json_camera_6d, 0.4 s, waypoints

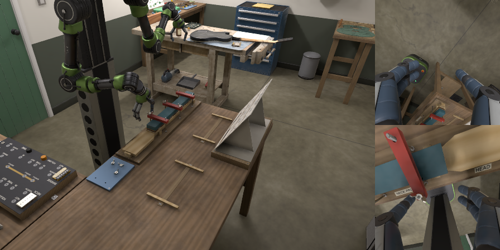R -237 -59 1489, -2 82 57, -65 43 -63, 84, tips 0 -53 145, 12 48 147, -12 48 146. L -68 -661 2067, -2 82 57, 100 1 2, 71, tips 0 45 145, 12 -43 146, -12 -44 146. Base. Camera 1787, 2 -82 -57
{"right": {"position": [-0.237, -0.059, 1.489], "rotation": [0.761, 0.384, -0.522, -0.648, 0.425, -0.632], "gripper": 0.084, "thumb": [0.000, -0.053, 0.145], "index": [0.012, 0.048, 0.147], "middle": [-0.012, 0.048, 0.146]}, "left": {"position": [-0.068, -0.661, 2.067], "rotation": [-0.017, -0.574, 0.818, 1.000, 0.005, 0.025], "gripper": 0.071, "thumb": [0.000, 0.045, 0.145], "index": [0.012, -0.043, 0.146], "middle": [-0.012, -0.044, 0.146]}, "base": [0.000, 0.000, 0.000]}

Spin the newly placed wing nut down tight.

{"right": {"position": [-0.231, -0.051, 1.479], "rotation": [0.758, 0.384, -0.527, -0.652, 0.424, -0.629], "gripper": 0.081, "thumb": [0.000, -0.050, 0.145], "index": [0.012, 0.048, 0.147], "middle": [-0.012, 0.049, 0.146]}, "left": {"position": [-0.068, -0.661, 2.067], "rotation": [-0.018, -0.574, 0.819, 1.000, 0.006, 0.025], "gripper": 0.071, "thumb": [0.000, 0.046, 0.145], "index": [0.012, -0.043, 0.146], "middle": [-0.012, -0.043, 0.146]}, "base": [0.000, 0.000, 0.000]}
